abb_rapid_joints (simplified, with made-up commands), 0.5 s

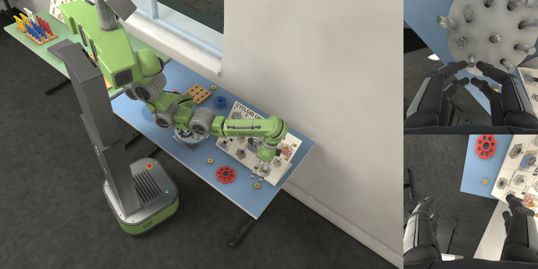R joints 57 26 63 27 113 156 26, 371 -648 345, 0 0 -100, 87 49 0, 126, tips 18 -74 147, 18 74 147, -18 74 147, -18 -74 147. L joints -61 -7 42 69 132 131 -8, 285 -164 120, 0 0 -100, 94 -34 0, 15, tips 18 17 147, 18 -15 147, -18 -10 146, -18 8 146. Torso joints 758. Base. Camera -302 -1072 1462, 38 50 -78, 82 -57 4
T_ROB_R: MoveAbsJ [57.1,26.3,63.1,26.5,113.0,156.0,26.5], v10, fine, tool0;
T_ROB_R: g_MoveTo 126.1;
T_ROB_R: Set_thumb [18.4,-73.8,146.7];
T_ROB_R: Set_index [18.4,73.7,146.7];
T_ROB_R: Set_middle [-18.4,73.7,146.7];
T_ROB_R: Set_ring [-18.4,-73.7,146.7];
T_ROB_L: MoveAbsJ [-60.5,-6.6,42.1,68.9,131.9,131.5,-7.6], v10, fine, tool0;
T_ROB_L: g_MoveTo 15.3;
T_ROB_L: Set_thumb [18.2,16.8,146.6];
T_ROB_L: Set_index [18.4,-14.5,146.7];
T_ROB_L: Set_middle [-18.4,-9.9,145.9];
T_ROB_L: Set_ring [-18.4,7.6,146.2];
Set_torso [758.1];
Set_base [0.0,0.0,0.0];

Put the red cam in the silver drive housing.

T_ROB_R: MoveAbsJ [57.1,26.2,63.3,26.5,112.9,156.1,26.5], v10, fine, tool0;
T_ROB_L: MoveAbsJ [-53.6,-18.4,57.1,73.4,121.9,145.4,-22.8], v200, fine, tool0;
T_ROB_L: g_MoveTo 23.2;
T_ROB_L: Set_thumb [18.2,20.2,146.6];
T_ROB_L: Set_index [18.4,-19.5,146.8];
T_ROB_L: Set_middle [-18.4,-19.6,146.9];
T_ROB_L: Set_ring [-18.4,19.4,146.3];
Set_base [-0.1,-0.2,0.0];
